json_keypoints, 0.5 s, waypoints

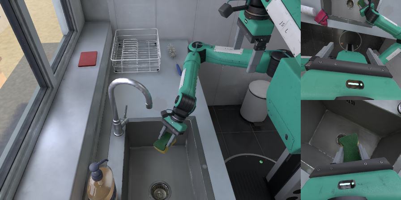R 630 -13 846, 43 34 -84, 62 -79 0, 46. L 420 62 1347, 0 0 -100, 0 -100 0, 110. Camera 702 608 1708, -1 -72 -69, -100 3 -2
{"right": {"points": [578.5, -53.0, 946.0, 610.1, 13.4, 845.6, 650.7, -38.5, 845.7]}, "left": {"points": [419.9, 61.7, 1466.6, 419.8, -3.1, 1346.5, 419.7, 126.9, 1346.7]}}

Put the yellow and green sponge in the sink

{"right": {"points": [611.2, -14.5, 843.2, 627.3, 44.5, 735.0, 671.3, -2.7, 735.1]}, "left": {"points": [420.1, 62.3, 1466.4, 420.1, -2.6, 1346.4, 419.9, 127.4, 1346.4]}}
